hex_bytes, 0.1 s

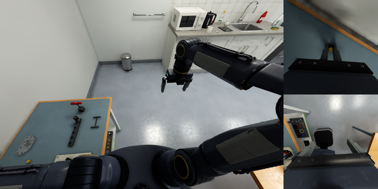R 174 404 362, 0 100 0, 100 0 8, 110. L -844 759 -175, -17 98 -10, -48 1 88, 15. Base. Camera 774, 0 78 63, 100 0 0

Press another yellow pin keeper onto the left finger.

800800800800800800000800800800800800800FFF800800800
